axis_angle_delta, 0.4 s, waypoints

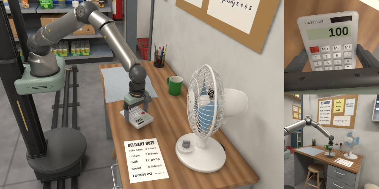R 481 -436 56, 0 0 -100, -91 -40 0, 99. Base. Camera 281 -1217 709, 23 80 -55, 97 -25 4

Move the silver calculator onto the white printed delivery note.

position: 0.0 0.0 0.0; rotation: -0.36 -0.07 0.93 0.2; gripper: 8.9
base: 0.0 -1.2 0.0
